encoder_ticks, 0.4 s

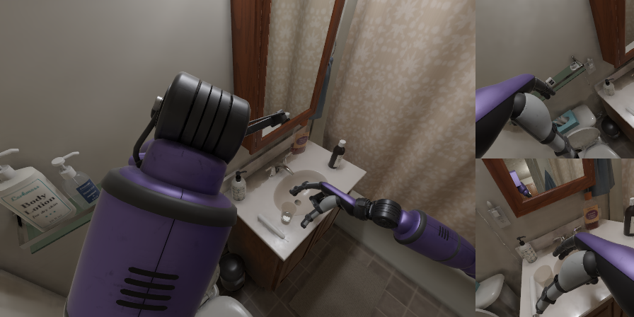R joints -4 24 -9 115 13 -42 79, 750 -315 127, 50 65 -58, 79 -61 -1, 149, tips 26 -6 218, 41 167 220, 11 171 219, -17 70 116, -37 68 105. L joints 79 18 -47 95 43 -109 50, 838 135 568, 0 0 -100, -100 0 0, 168, tips 26 19 216, 41 -182 218, 11 -183 219, -17 -70 116, -37 -68 105. Torso joints 605. Camera 510 261 1003, 55 -46 -70, -66 -75 -2
2000,2326,1948,3355,2196,1570,2949,149,26,-6,218,41,167,220,11,171,219,-17,70,116,-37,68,105,2947,2255,1510,3129,2532,805,2616,168,26,19,216,41,-182,218,11,-183,219,-17,-70,116,-37,-68,105,605

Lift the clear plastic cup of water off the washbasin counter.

2027,2276,1926,3304,2151,1589,2941,125,26,2,218,42,148,220,11,151,219,-17,70,116,-36,68,105,2947,2255,1510,3128,2532,805,2615,168,26,18,216,41,-182,218,10,-183,219,-17,-70,116,-37,-68,105,605
